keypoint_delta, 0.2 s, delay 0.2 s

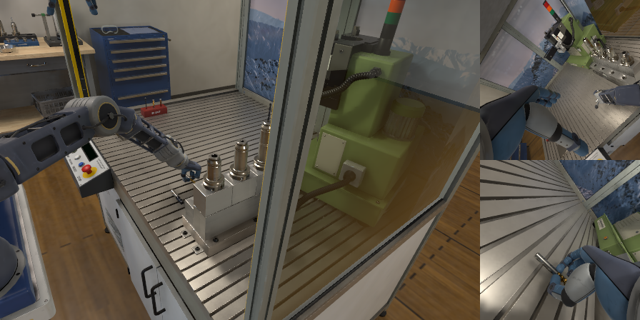R -144 725 968, 0 100 0, 80 0 61, 1, tips 14 28 90, 16 46 91, 6 38 54, -9 36 48. L -414 117 839, 0 100 0, -80 0 -60, 81, tips 13 10 103, 18 -89 104, 3 -89 105, -11 -90 102. Camera 755, 4 54 84, 100 -7 0

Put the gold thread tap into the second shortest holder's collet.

R500439506511500484504500479t501504499i501496498m500500500r500500500 L500500500500500500500500500
